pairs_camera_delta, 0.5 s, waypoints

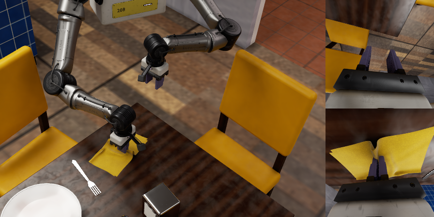R -155 153 1698, -7 70 71, -55 57 -61, 2. L -34 -105 1709, -6 70 72, -78 -48 40, 41. Base. Camera 2103, 6 -70 -71

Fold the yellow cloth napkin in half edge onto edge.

R: position x=+4 y=-24 z=-22 rotation rx=-0.2 ry=+0.6 rz=+0.0 grip=-2 | L: position x=+0 y=+0 z=+0 rotation rx=+0.0 ry=+0.0 rz=+0.0
